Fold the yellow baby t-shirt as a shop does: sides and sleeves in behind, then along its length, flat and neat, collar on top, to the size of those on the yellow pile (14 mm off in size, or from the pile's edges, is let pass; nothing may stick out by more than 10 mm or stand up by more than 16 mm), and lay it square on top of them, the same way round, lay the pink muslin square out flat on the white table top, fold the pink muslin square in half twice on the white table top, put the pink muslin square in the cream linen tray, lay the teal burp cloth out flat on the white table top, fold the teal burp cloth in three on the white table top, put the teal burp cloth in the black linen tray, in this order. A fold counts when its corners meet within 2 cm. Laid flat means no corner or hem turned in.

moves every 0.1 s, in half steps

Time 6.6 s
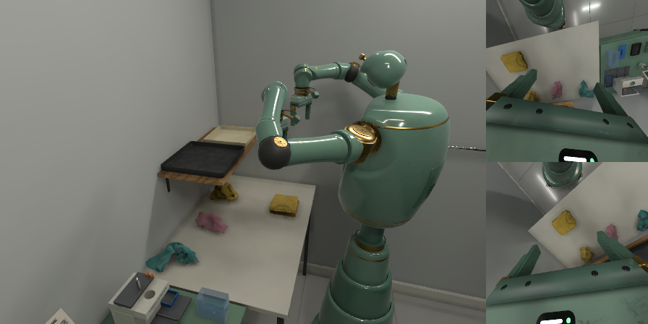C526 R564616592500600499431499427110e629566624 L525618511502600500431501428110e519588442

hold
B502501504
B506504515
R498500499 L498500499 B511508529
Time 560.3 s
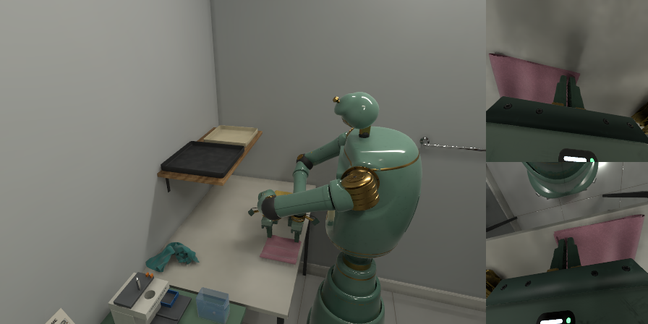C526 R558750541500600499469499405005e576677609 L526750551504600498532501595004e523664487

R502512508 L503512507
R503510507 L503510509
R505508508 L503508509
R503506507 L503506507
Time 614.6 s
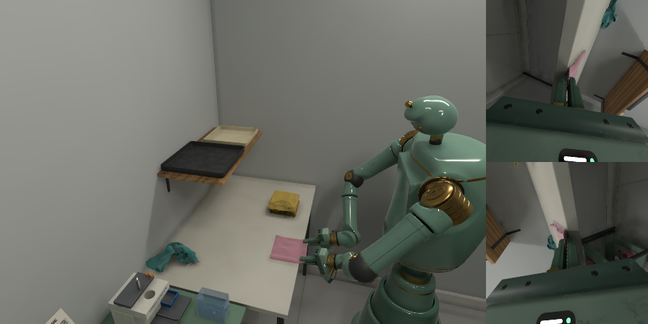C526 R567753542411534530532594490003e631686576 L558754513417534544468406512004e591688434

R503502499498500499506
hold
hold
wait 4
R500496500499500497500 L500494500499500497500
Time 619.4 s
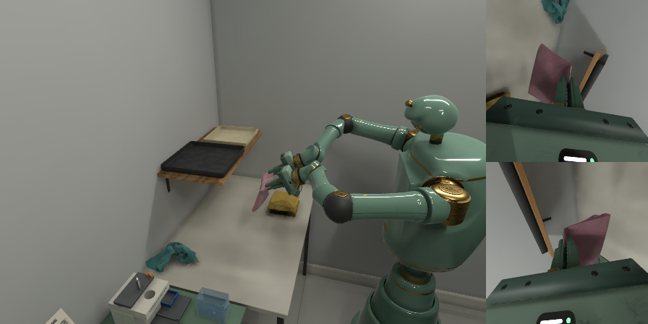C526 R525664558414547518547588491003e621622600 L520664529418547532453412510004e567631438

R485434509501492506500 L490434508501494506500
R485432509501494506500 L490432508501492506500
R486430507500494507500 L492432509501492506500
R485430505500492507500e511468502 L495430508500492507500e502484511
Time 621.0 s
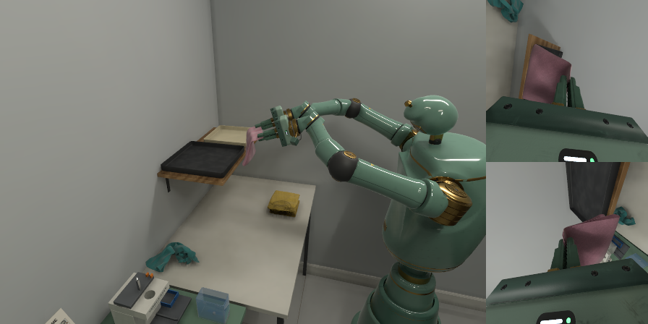C526 R510611566405530499530595501003e627603600 L512611537406530513469405500004e574606457

R488464511501494506500 L493464510500494504500
R489468510501496506500 L495468508500496504500
R491476506501496503500 L496476507500498504500
R496486502 L498486503501498503500
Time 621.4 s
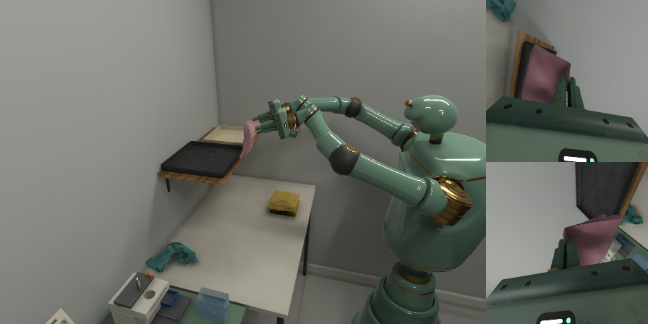C526 R508605568404528495528596502003e626602599 L510605539405528510472404500004e576604462

hold
L503498499
hold
hold
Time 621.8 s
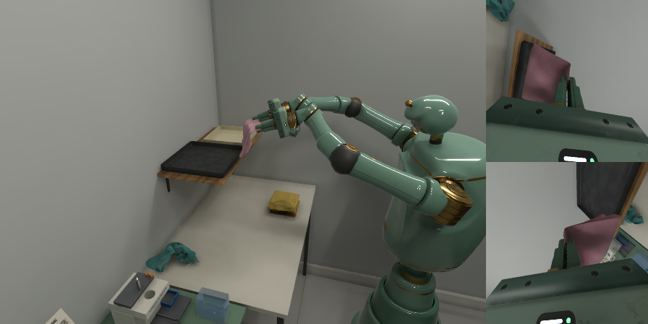C526 R508604568404528495527596502003e626602599 L510604539404527510472404499004e576604462

hold
hold
hold
hold
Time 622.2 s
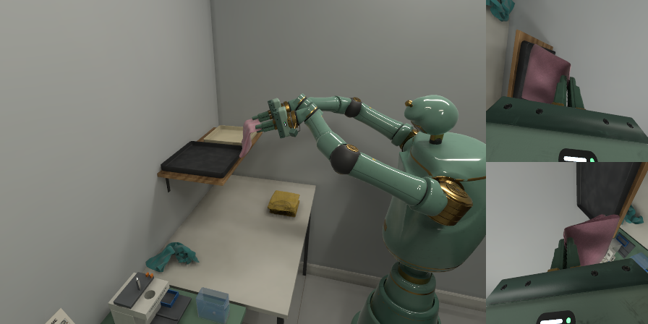C526 R508604568404528495527596502003e626602599 L510604539404528510472404499004e576604462

hold
hold
B501500499
B503500497
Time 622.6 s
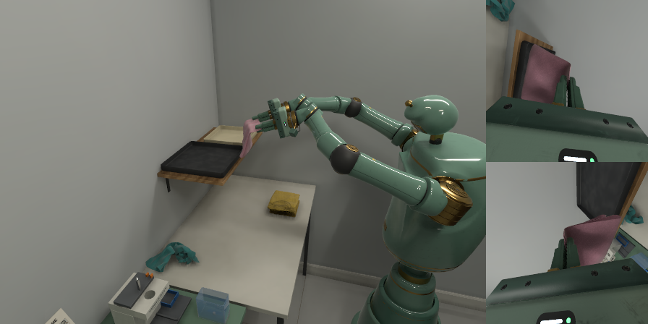C526 R508604568404528495527596502003e626602599 L510604539404527510472404499004e576604463

B505499496
B507499495
B509499494
B510498493
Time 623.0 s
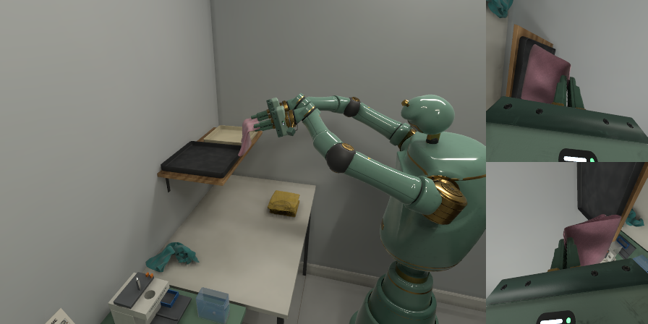C526 R507604572404528496527596502003e625602601 L509604542404527511472404499004e573604465

B512498492
B514498490
B515498489
B516497488
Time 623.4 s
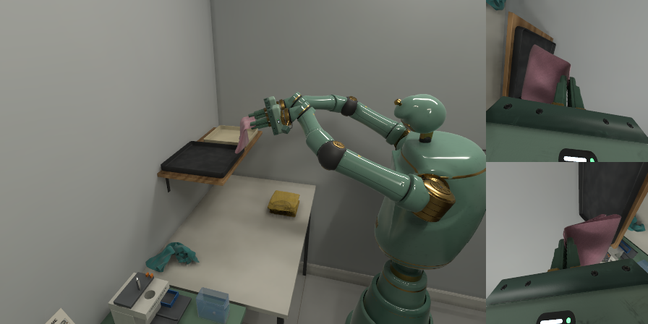C526 R503604580404528499528596501003e623602605 L505604550405528514472404500004e567604471

B517497487
B519497486
B520497485
B521497485
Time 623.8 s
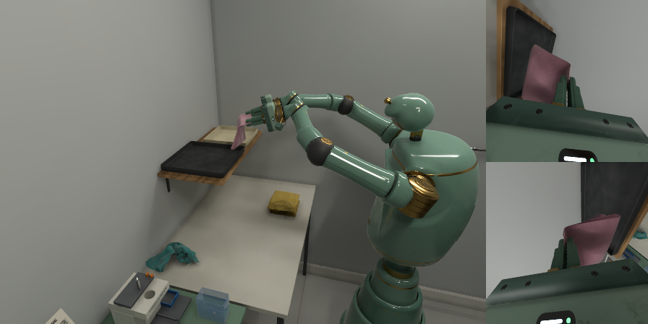C526 R500604590404528503528596500003e621602611 L500604561406527518472404501004e559604479

B522497484
B523496483
B524496483
B524496483
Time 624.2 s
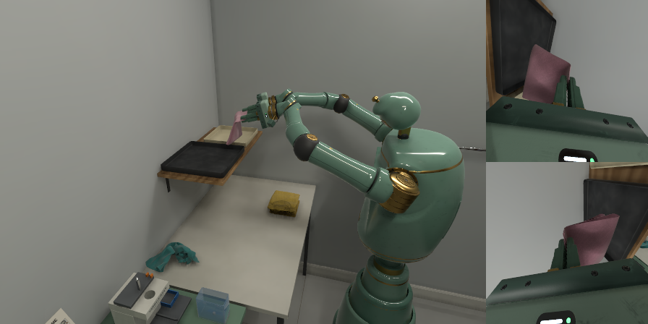C526 R497604602404528507528596499003e618602618 L496604572406528522472404503004e550604489

B524496482
B525496482
B525496482
B525496482
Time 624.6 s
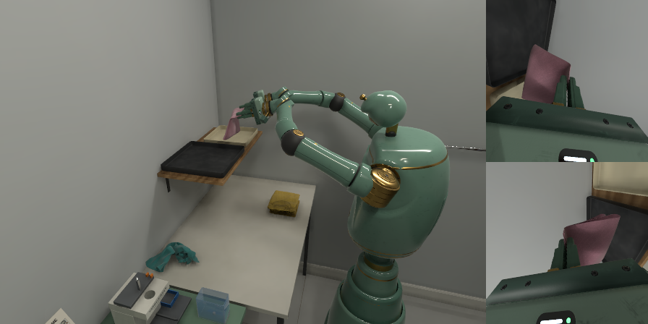C526 R493604618405528513527596497003e615602626 L490604588408528527473404504004e541604501

B525496482
B525496482
B525496482
B524496482
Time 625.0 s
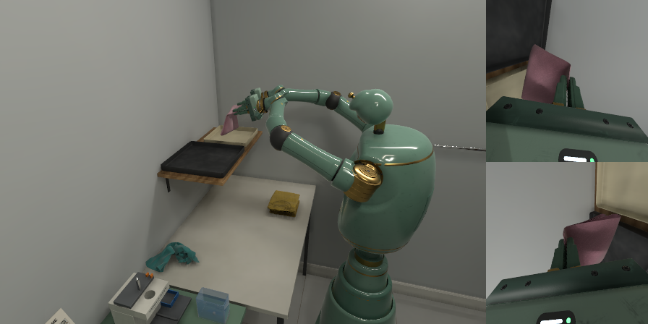C526 R491604633406528518527596496003e613602634 L486604603409528532473404506004e532604513

B524496483
B523497483
B522497484
B521497485
